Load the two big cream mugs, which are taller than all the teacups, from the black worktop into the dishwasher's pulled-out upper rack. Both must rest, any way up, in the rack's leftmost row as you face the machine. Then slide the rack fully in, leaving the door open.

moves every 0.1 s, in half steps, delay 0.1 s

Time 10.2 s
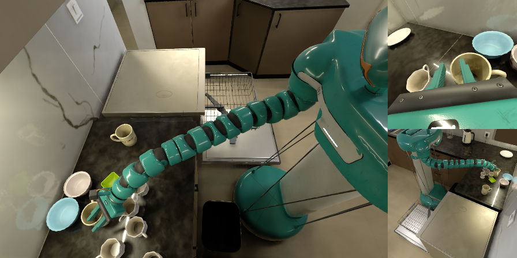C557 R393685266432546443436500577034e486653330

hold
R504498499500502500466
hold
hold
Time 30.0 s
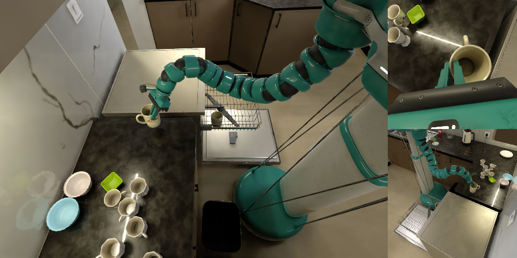C557 R442673380452581466446504584008e523647413

R601490556496490497500e578502579
R601490556496492497500e588488580
R601492555496494497500e598468580
R602496553495496495500e602468571
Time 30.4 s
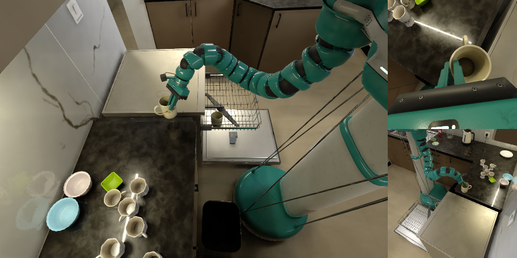C557 R465672393455580461441507581008e542644430

R604496551495498495500e599488556
R605496549494498497500e595504545
R605500549494498497500e596506539
R605506549493500495500e603502535
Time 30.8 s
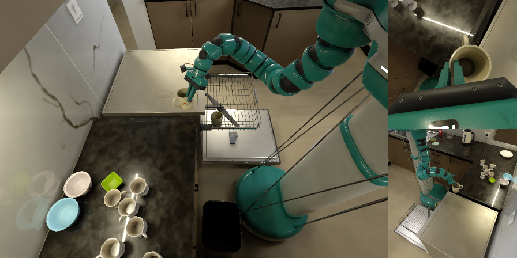C557 R484672403458580458441510580008e563643441

R605512547493502495500e603506526
R603516545493502495500e603514516
R601524544493504495500e601522506
R600536542494506497500e603528494
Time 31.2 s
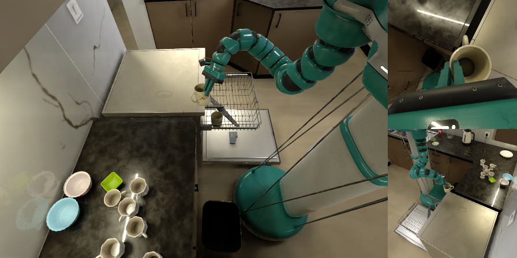C557 R508676414460580455443517580008e585645444

R595550537494508499500e603534482
R587562533496510499500e598536470
R579570532498512500500e589536460
R576578527500514500500e585538449
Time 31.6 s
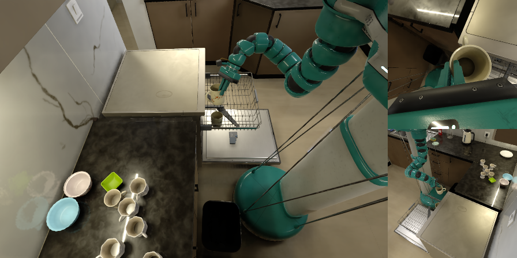C557 R525687421457578455448520583008e607653438

R571582522504518503500e576552435
R566588517504520503500e572552426
R560588514506522503500e558552422
R559592512506524501500e551550418
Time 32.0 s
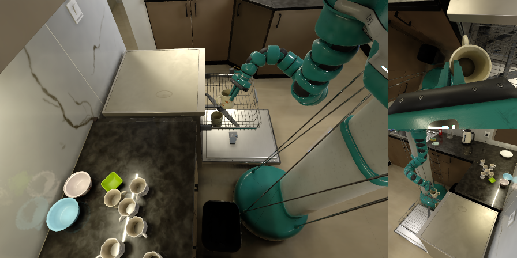C557 R539706425450578462459518590008e622664422

R556596507506524499500
R553598508506524499500e535542425
R546598505506522499500e522548431
R532596504506516501500e508550449
